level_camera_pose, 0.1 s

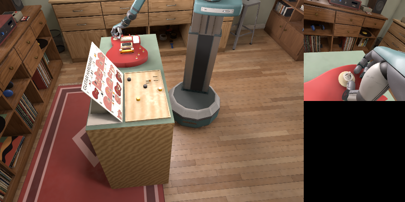R -316 825 1520, -23 92 -32, -81 0 59, 12, tips 18 28 106, 17 66 108, 7 44 74. Base. Camera 1728, -2 72 69, 100 2 0
R421706630477592468419500559012t500500500i500500500m500500500 B500500500

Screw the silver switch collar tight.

R420706629477592468419500558012t499499500i500499499
